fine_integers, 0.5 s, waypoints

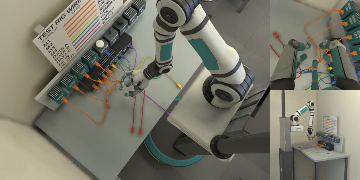R 419 173 1031, 38 63 -67, 68 -68 -25, 52, tips 0 -34 146, 32 -10 146, 19 28 146, -20 28 146, -32 -11 147. Base. Camera 192 420 2126, 16 -24 -96, -79 -61 2
41867,17271,103086,-23398,-8243,-8509,5189,0,-3407,14633,3180,-1015,14611,1941,2757,14630,-1991,2762,14628,-3213,-1066,14680,0,0,0

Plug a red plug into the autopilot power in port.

31493,22256,97934,-19721,-13554,-6031,5174,0,-3354,14629,3234,-1037,14600,1986,2760,14615,-2003,2764,14623,-3236,-1085,14667,-5,-2,0
